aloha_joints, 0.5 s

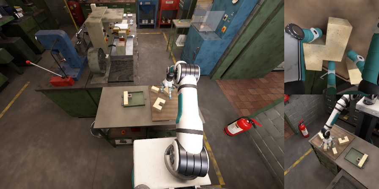R joints 11 63 69 0 47 -89, 707 -120 47, 0 1 -100, 21 98 1, 71, tips 0 -43 146, 113 -37 129, 26 35 146, -26 35 147, -110 -36 132. Torso joints 805. Base. Camera 18 181 894, 60 -4 -80, -7 -100 0
[0.187, 1.107, 1.209, 0.008, 0.826, -1.552, 0.45, 0.000, -0.043, 0.146, 0.113, -0.037, 0.129, 0.026, 0.035, 0.146, -0.026, 0.035, 0.147, -0.110, -0.036, 0.132, 0.805, 0.000, 0.000, 0.000]

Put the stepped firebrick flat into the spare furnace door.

[0.185, 1.108, 1.208, -0.001, 0.828, -1.550, 0.35, 0.000, -0.035, 0.146, 0.113, -0.037, 0.129, 0.021, 0.028, 0.146, -0.020, 0.028, 0.147, -0.114, -0.037, 0.128, 0.805, 0.000, 0.000, 0.000]
